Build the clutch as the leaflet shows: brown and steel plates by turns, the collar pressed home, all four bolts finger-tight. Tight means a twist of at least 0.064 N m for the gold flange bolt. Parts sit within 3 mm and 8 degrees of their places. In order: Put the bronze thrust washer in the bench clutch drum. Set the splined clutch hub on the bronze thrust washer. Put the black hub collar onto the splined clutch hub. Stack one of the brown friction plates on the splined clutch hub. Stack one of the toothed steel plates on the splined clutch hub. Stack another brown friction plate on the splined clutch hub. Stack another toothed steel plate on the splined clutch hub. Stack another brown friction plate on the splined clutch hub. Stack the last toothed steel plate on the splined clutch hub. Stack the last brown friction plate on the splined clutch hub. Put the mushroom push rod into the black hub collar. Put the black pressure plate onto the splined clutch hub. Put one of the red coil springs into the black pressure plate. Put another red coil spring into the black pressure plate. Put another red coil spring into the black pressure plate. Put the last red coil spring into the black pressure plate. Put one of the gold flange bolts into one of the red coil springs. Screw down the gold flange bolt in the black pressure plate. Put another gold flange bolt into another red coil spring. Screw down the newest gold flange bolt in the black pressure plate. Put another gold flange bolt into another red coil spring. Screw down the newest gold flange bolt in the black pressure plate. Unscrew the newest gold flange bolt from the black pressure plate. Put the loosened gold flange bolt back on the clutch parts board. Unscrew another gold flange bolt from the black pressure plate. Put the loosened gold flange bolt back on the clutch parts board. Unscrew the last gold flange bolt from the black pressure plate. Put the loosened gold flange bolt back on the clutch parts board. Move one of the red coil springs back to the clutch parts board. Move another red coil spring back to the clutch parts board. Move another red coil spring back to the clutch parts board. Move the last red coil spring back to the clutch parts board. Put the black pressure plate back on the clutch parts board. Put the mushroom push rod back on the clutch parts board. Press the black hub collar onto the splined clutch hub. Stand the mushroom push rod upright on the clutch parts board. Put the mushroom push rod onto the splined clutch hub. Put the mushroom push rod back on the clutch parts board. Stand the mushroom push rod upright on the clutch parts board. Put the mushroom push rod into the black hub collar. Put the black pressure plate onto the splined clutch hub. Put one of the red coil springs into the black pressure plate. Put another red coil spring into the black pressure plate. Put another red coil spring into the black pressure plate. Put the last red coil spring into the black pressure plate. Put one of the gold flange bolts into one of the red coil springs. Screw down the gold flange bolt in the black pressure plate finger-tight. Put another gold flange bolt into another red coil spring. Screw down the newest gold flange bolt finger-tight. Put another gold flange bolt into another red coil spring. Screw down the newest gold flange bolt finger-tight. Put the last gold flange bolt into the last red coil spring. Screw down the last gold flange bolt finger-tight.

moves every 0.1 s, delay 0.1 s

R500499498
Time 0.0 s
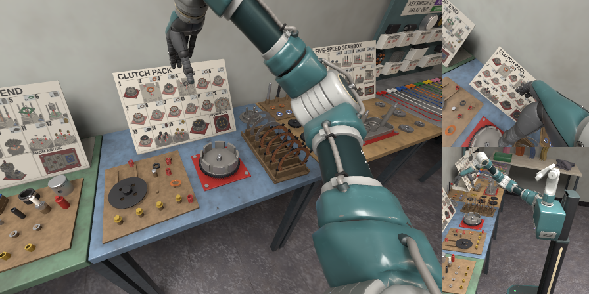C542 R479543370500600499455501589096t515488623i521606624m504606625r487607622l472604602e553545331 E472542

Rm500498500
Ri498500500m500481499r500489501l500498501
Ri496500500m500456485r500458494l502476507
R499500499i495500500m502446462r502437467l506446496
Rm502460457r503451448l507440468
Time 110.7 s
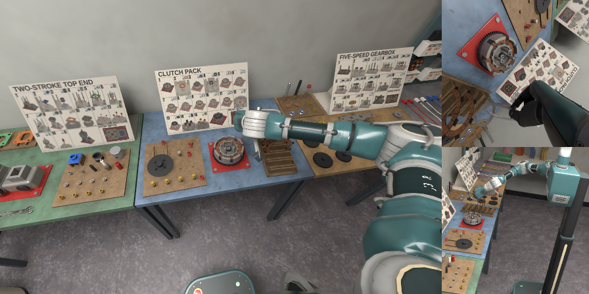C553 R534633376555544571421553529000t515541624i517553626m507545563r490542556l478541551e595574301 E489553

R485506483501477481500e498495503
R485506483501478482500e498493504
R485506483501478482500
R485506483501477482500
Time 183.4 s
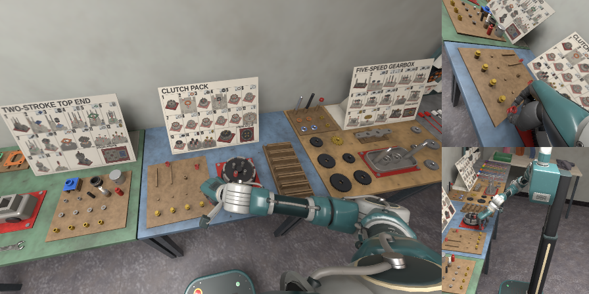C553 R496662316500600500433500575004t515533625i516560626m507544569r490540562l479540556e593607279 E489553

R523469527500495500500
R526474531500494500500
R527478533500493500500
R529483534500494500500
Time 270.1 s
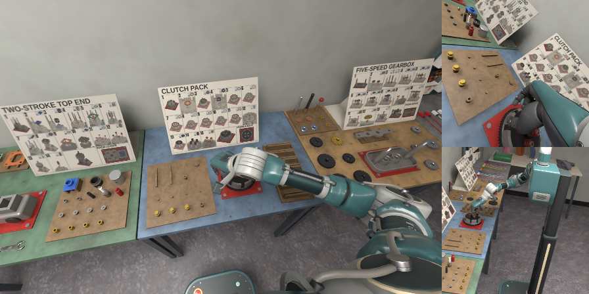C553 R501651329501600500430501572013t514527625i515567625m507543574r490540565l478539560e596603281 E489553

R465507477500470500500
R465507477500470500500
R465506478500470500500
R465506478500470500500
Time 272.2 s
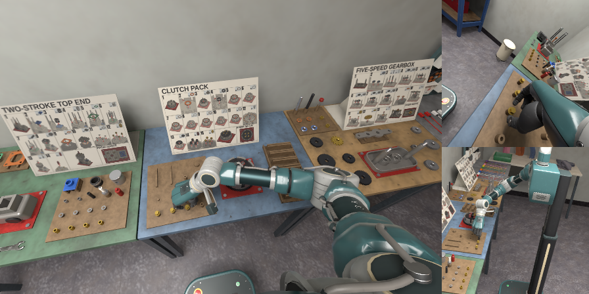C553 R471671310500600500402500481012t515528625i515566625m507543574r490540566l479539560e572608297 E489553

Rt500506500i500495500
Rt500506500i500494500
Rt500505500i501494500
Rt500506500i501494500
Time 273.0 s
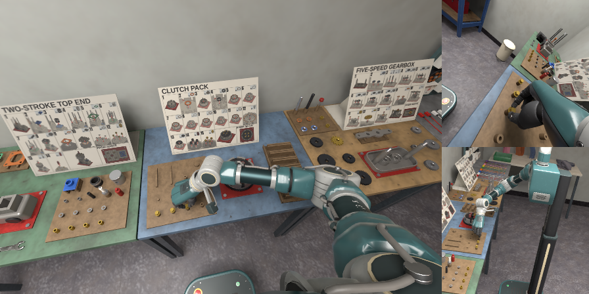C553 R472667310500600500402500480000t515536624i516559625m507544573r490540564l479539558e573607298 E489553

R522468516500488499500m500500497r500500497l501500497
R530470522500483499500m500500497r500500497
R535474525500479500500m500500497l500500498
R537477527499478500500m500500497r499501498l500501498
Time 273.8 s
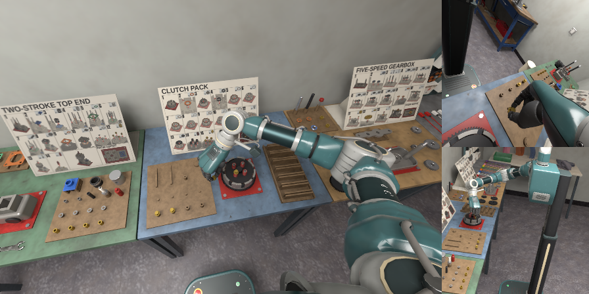C553 R501647331500600501428500431000t515536625i516559626m507544566r490541559l479540554e582590305 E489553

R541493530499477499500
R541498529500477499500
R538503527500477499500
R531509522500481499500
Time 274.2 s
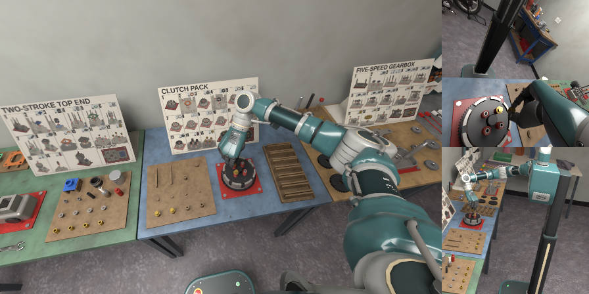C553 R517645342499600500451500413000t515536625i516559626m507544565r490541559l479540554e580586307 E489553

R522514516500487499500t500507497r499501499l500501499e488496508
R512510508500493499500
hold
hold
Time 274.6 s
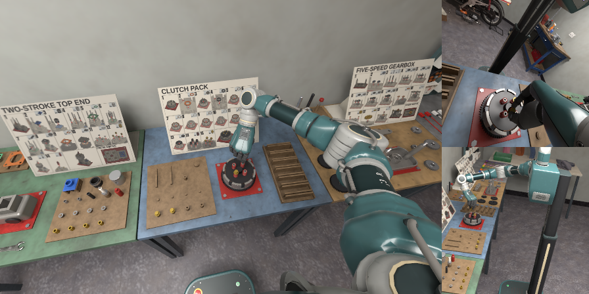C553 R525650348499600500466499406000t515536624i516559626m507544565r490542558l478541553e576585310 E489553

R499500499
hold
R499500499
R500502499499500500500
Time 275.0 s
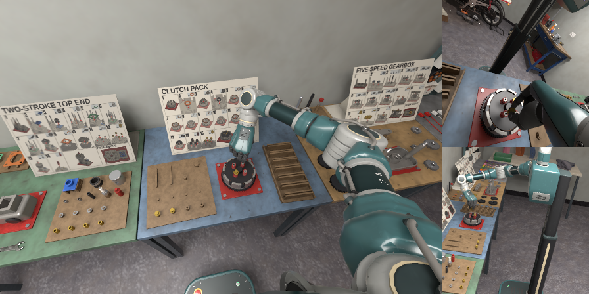C553 R525650348500600500466500406000t514536624i516558626m507544565r490542558l478541553e576585310 E489553

R500504499
R499505500498500501500
R499505500498500502500
R500504499498500501500t502508498
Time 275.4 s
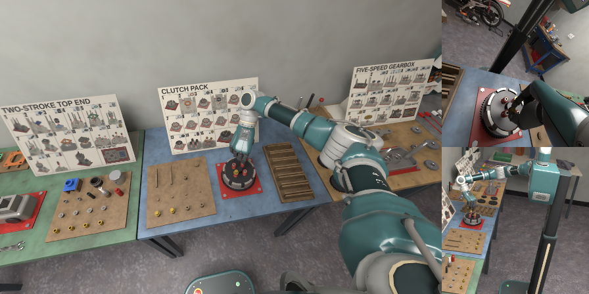C553 R525652349499600497466497406000t514536624i516558626m507544565r490542558l478541553e575585310 E489553

R500504499499500501500
R500505499
R499505499500500500500
R499504499
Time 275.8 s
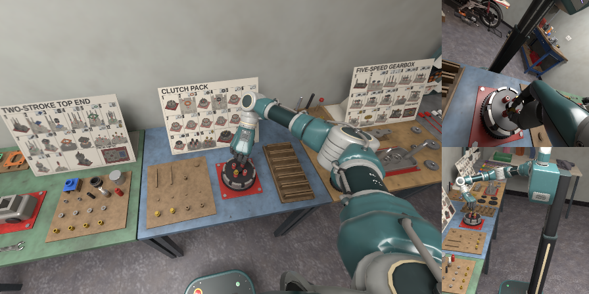C553 R525654349497600496466495406000t515536624i516558626m507544565r490542558l478541553e573587310 E489553

R499504499
R499505498
R499499499
hold
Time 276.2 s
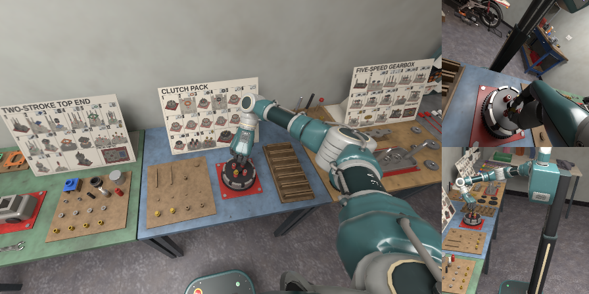C553 R525655349497600496466495406000t515536625i516558626m507544565r490542558l478541553e573587310 E489553

hold
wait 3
R499500498501502500500
R499499498502511498500
R499499497504523497500
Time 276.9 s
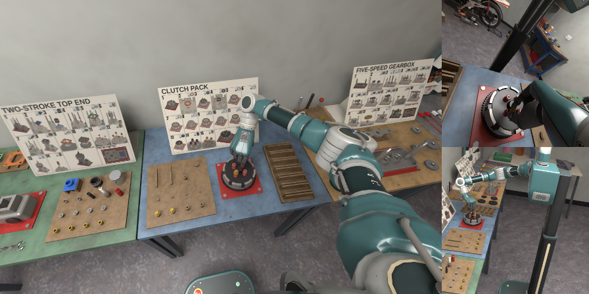C553 R525655349498600497464496407000t515536625i516558626m507544565r490542558l478541553e575588309 E489553

R499500497503538498500
R500500498502550500500e539503475
R500500499501556501500
R500500499500557501500
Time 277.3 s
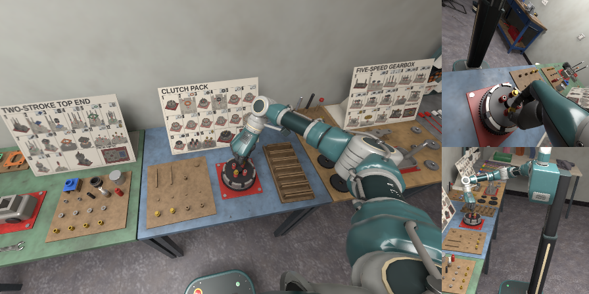C553 R525655349500600500423501436000t515536625i516558626m507544565r490542558l478541553e586589302 E489553

R500500499500553501500e536494470
R500500499501550501500
R500500499501546501500
R500500498501542501500e516500480
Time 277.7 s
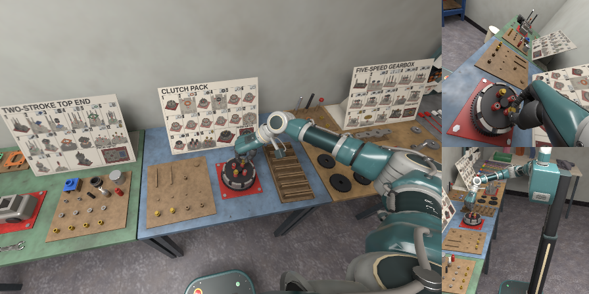C553 R525655349500600500401500510000t515536625i516558626m507544565r490542558l478541553e600586290 E489553

R499500498501540500500e509514478
R499500498500540500500e501530474
R499500499500542500500e490545470
R499500499501545500500e478554468
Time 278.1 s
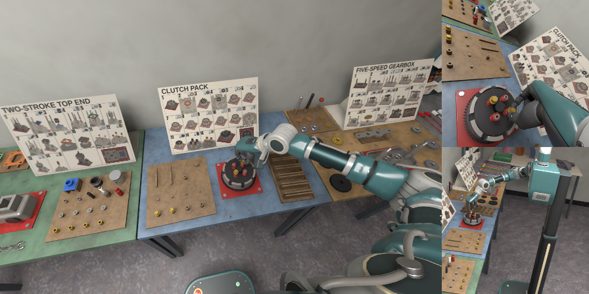C553 R525655349500600500424500565000t515536625i516559626m507544565r490542558l478541553e604592281 E489553

R500500499501551500500
R500500499500556499500
R500500499500558499500
R500500499500558499500
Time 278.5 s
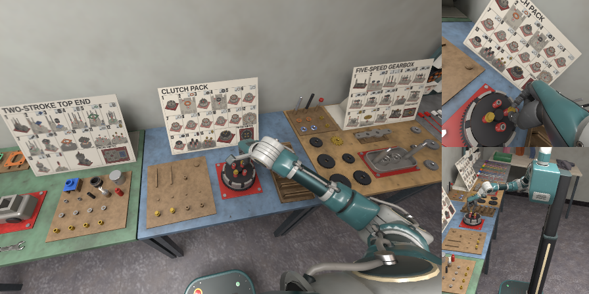C553 R525655349499600500497500600000t515536625i516559626m507544565r490542558l478541553e587617271 E489553

R500500499500558499500
R499500498500552499500
R499499498499532499500
hold
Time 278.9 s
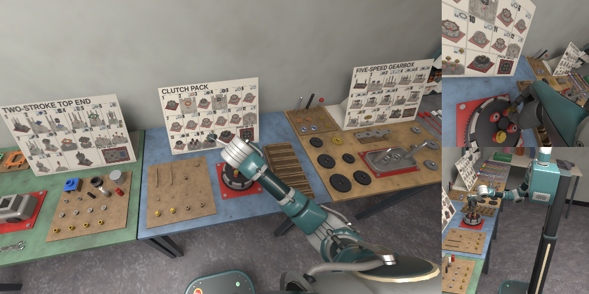C553 R526656349499600501568500573000t515536625i516559626m507544565r490542558l478541553e566627273 E489553

R500500498
R500500498500500499500
R499499498
Rt500505499i501494498
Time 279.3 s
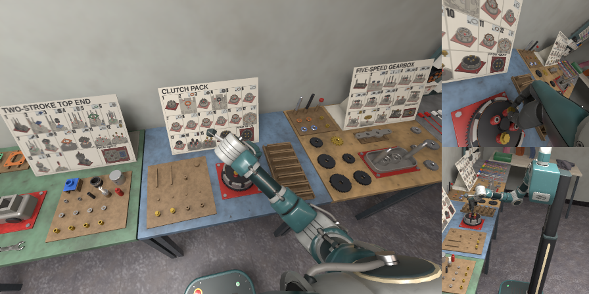C553 R526656349499600501571500570000t516536625i516558626m507544565r490542558l478541553e565627273 E489553

R499500499500497499500t500501500i500498500
R499499499500489499500t500499500i500501500
R500499499499470499500t500499500i500502500e535489497
R500499499499452500500t500498500
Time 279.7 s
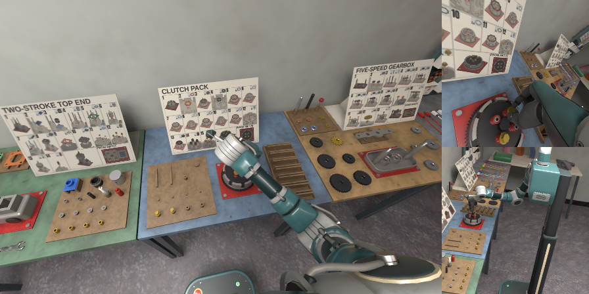C553 R526655349500600500562500579002t516534625i516560626m507544565r490542558l478541553e572625272 E489553

R500499499500444500500t500498500i500502500
R499499499500442500500t499495499i499505499m500500502r500499502l500499501e557463498
R497499499500442500500i499504499r500500502l501498503
R498499499500443501500t499498500m500500502r500497504l500499503
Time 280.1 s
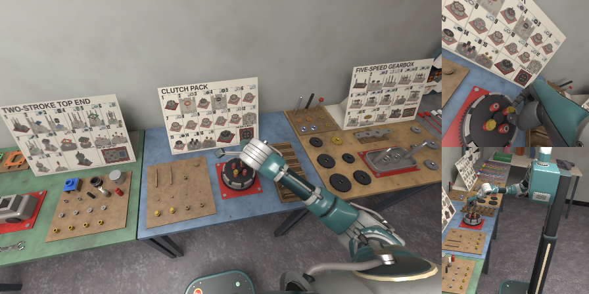C553 R525655349501600500495501600006t516532625i516562626m507544566r490542558l478541553e589616271 E489553

R498499499500448501500m500500502r500498504e532455518
R499498499500453501500l500500502e523451527
R500498499499456501500i500499500m499500502r500500502e513453530
R501498500499458501500m499500502r500500502l501500502e503466527
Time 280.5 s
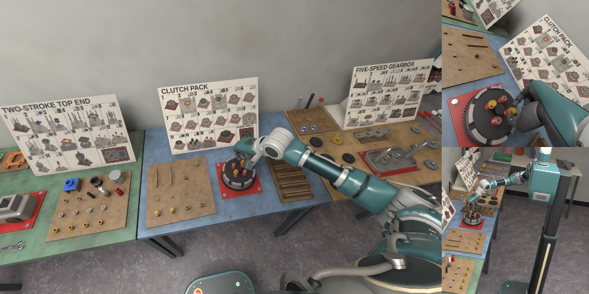C553 R525655348502600500421501562010t515529625i515565625m507544568r490539563l478540557e603592282 E489553

R500498500500459501500m500500502
R499499500500456501500m500500502r500501501l500500502
R499499499499451500500m500500502r500501501
R499499499499447500500m500500502r500501501
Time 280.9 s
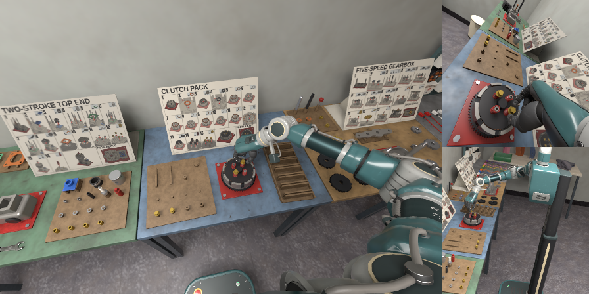C553 R525655349501600501400501502009t515529625i515564625m506543571r490540565l478540559e597590291 E489553

R498499499499445500500m500500502l501499501
R498499499499443499500m500500502e456498535
R499498499499442499500m500500502
R500498499500442499500
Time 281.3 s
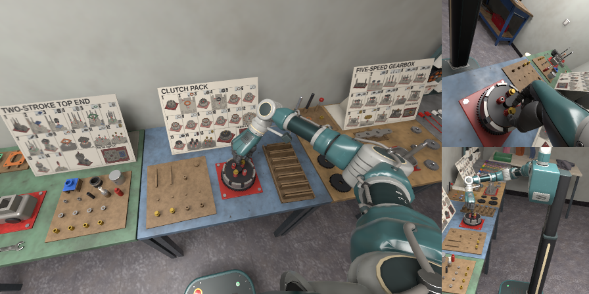C553 R525655348500600501430500428009t515529625i515564625m506543573r490540566l479539560e581590305 E489553

R500499498500442499500
R500499499500443498500e464491520
R499500500500443497500e470483519
R499500500500455498500e479479516
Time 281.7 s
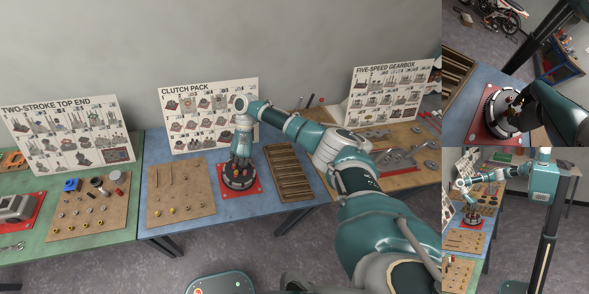C553 R525655348499600500508500400009t515529625i515564625m507543574r490540566l479539560e567586313 E489553

R500499499500477498500
hold
hold
hold
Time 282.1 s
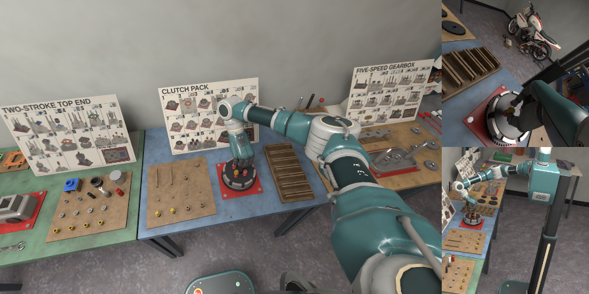C553 R526656348500600500538500408009t515530625i515564625m507543574r490540566l479539560e565583315 E489553

R499499499500502500500t500507499i500496500
R499499499500503500500
R499499499500504500500t500506500i500496500
R499499499500508500500t500499500i500495500
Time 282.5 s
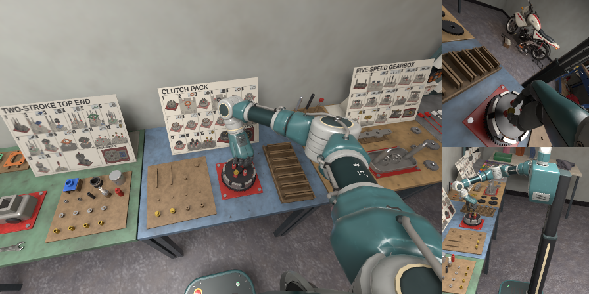C553 R526656348500600500535500407003t515534624i515561625m507543574r490540566l479539560e565583315 E489553

R500500499500518500500
R500500499500529500500
R500500499501541500500t501507499i501496499l500500499e518505492
R499500498501550500500t501511497i501492497m500500497r500500498l500500498
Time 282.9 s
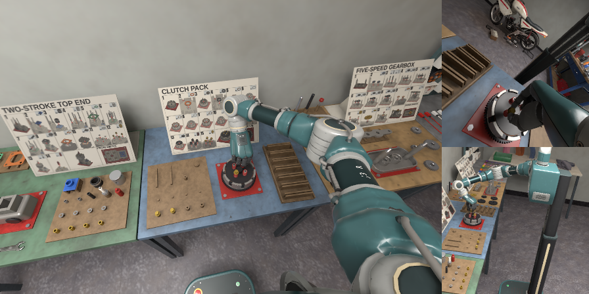C553 R526656348500600500503500400003t515533624i516558626m507543574r490540566l479539560e570585313 E489553

R499500499501554501500t502513496i502490496r500500497l501500497
R499500499501554501500t502512496i502489495m500500497r500500497e539504478
R499500499501554501500i502489496m500500497r500500497l501501497
R499500499501555501500i501490497m500500497r500500497
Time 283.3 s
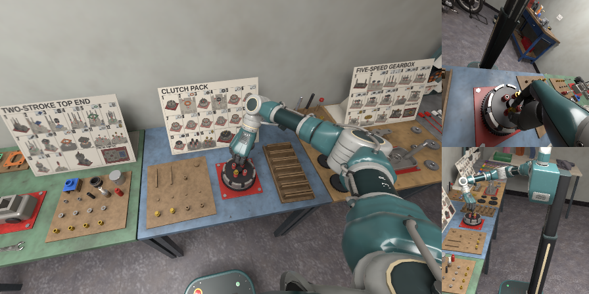C553 R525655349501600500439501421000t515535624i516558625m507543571r490540563l479539557e581586306 E489553

R499499499501555501500m500500497r500500497l500500498
R499499499501553501500m500500497r500500497l500500498e537493470
R499500499501548501500
R499500499501543501500i502489496m500500497r500501497l500501498
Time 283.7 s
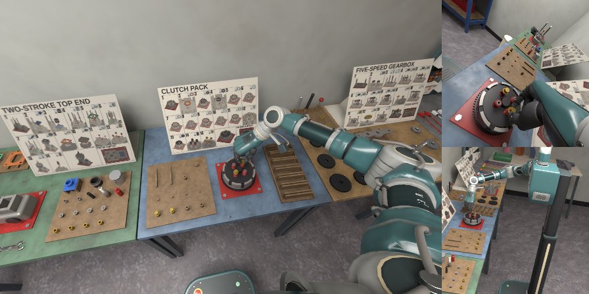C553 R525655349501600499400501499000t515536624i516558626m507544567r490540559l479540554e600585292 E489553

R499500499501539500500
R499500498501537500500
R499500498501537501500t501511497m500501498r500501499l500501499e507512482
R498500498500538501500e501529477
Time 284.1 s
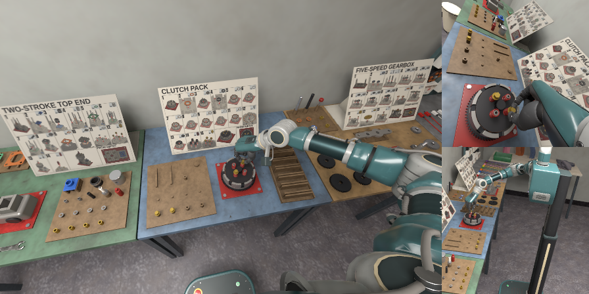C553 R525656349501600500415501553000t515535624i516558625m507544565r490541557l479541552e605585285 E489553

R498500498500542500500e492543474
R498499499501546500500r499501499l500501499e482551475
R499499500501551500500
R500499500501554500500
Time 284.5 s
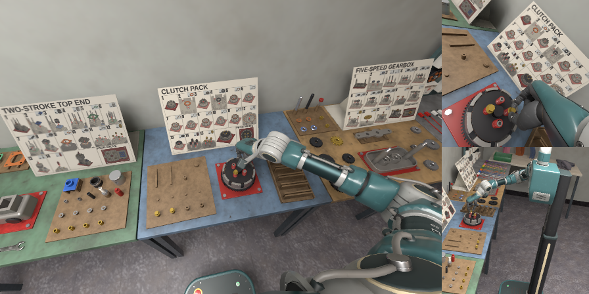C553 R525656349500600499455500589001t514535624i516558625m507545563r490542556l478542551e601599277 E489553

R500499499501555500500
R499499499500555499500
R499499499500556499500
R499499499500553499500e444523512
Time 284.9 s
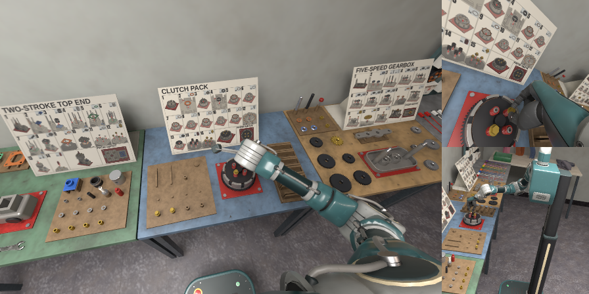C553 R525656349499600500542500591001t515535624i516558625m507545563r490542556l478542551e578620277 E489553

R499499498499535499500
hold
Rt502510497i501491497r500501500
R499499498500500499500t502506498i501495498
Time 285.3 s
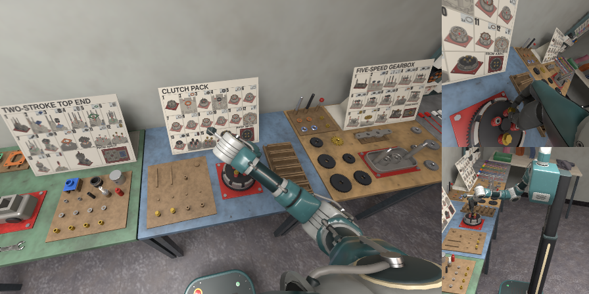C553 R526656349500600500575500566001t515535624i516558625m507545563r490542556l478542551e569623279 E489553

Rt501505499i500496499m500500501r500500501l501499501
Rm500500502r500499502l501499502
R499499499t500504499i500496499
R499499499500498500500t500502499i500498499m499500500r500501500l500501500
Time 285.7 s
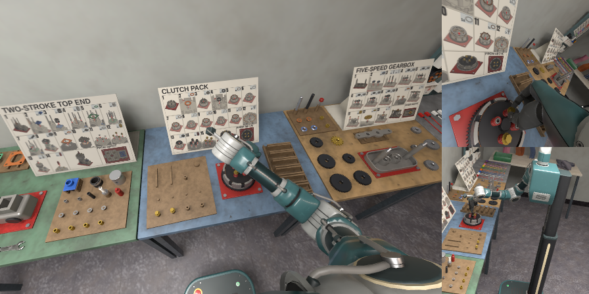C553 R526656349500600500575500566002t515535625i516559626m507545565r490542558l478541552e569623279 E489553

R500499499500493500500t500499500i501500500m500500498r500501498l500500499
R500499499500476500500i500501500l500500499
R500499499500457500500t500498500i500502500l500500499
R500499499500448500500t500498500i499503500e555472492
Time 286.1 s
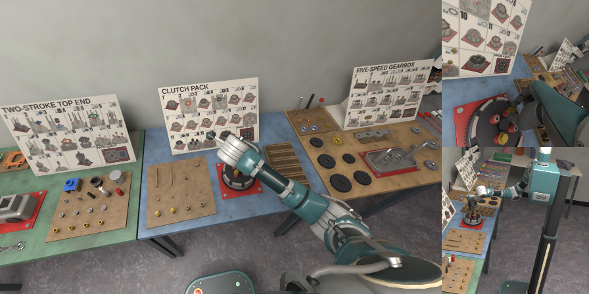C553 R526655349500600500557500582004t515533625i516560626m507545563r490543556l478542551e574621278 E489553

R499498499500446500500t500496500i500503500
R498498499499446500500
R498499498499446500500m500500502r500499502l500500501
R498499498500448501500i499501500m500500504r500498506l501498504e533457508
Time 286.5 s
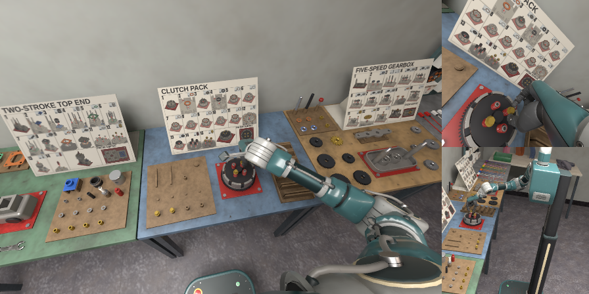C553 R525655349502600499471501596009t515529625i516563626m507545563r490542556l478542551e598604276 E489553

R498499498500450501500i499501500m500497506r500500505l501497504e526450519
R500499499500455501500m499499507r500499503l500499504e516450525
R501499500500461501500m499500504r500500502l500500503e507461522
R501499500500464501500m500501504r500500502l500500503
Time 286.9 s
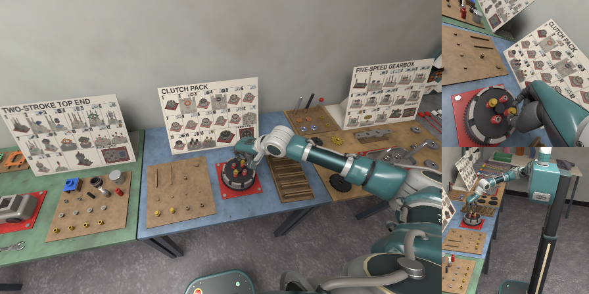C553 R525656349502600500418501557009t515529625i515564626m506543571r490541562l478540556e605586285 E489553

R500499500499463501500r500500502
R499499499499461501500r500500502
R498498499500458501500m500500502r500500502l501500501
R498499498500453500500r500500502l501500501
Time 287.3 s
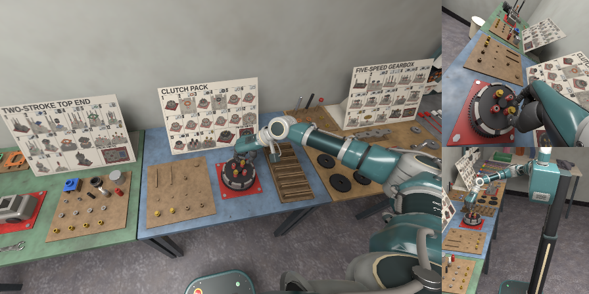C553 R525655349500600500400500503009t515529625i515564626m507543573r490541564l478539558e600586291 E489553

R499499499500449500500
R499499499499446499500r500499501e461503531
R499499499500446499500
R499499499500446499500e458493531
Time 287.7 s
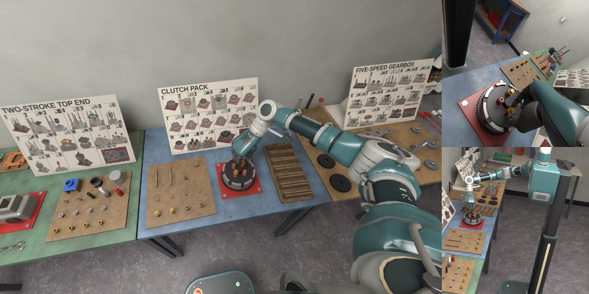C553 R525655349499600500426500432009t515529625i515564626m507543574r490540566l479539559e585588303 E489553

R500500498500446498500
R500499499500446498500
R500500499500446498500e465491518
R500500499500446498500
